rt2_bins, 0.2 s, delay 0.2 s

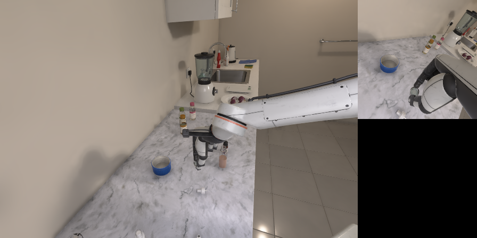R 538 311 127, 4 16 -99, 96 -28 0, 12, tips 22 42 177, 22 86 178, 10 64 89, -14 61 79, -31 59 72. Camera 72 555 612, 81 -32 -49, -40 -92 -7

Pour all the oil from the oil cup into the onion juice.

0 134 100 138 124 129 125 255 128 128 128 128 128 128 128 128 128 128 128 128 128 128 128
